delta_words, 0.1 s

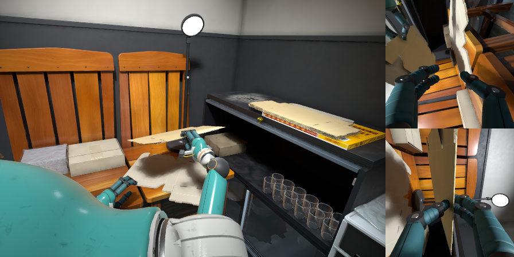R -11 354 790, -47 -5 88, 1 -100 -5, 0, tips 0 -7 143, 12 7 145, -12 7 145. L -206 514 659, 47 12 88, -26 97 1, 39, tips 0 29 146, 12 -28 147, -12 -28 147. Base. Camera 626, 2 37 93, 100 -5 0

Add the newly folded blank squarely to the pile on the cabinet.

R right 5 up 54 near 5 tipaway 2 cw 7 tipleft 1t500517491i500485492m500485493 L right 1 up 6 tipaway 3 ccw 2 tipleft 8 close 1t500500500i500500500m500500500
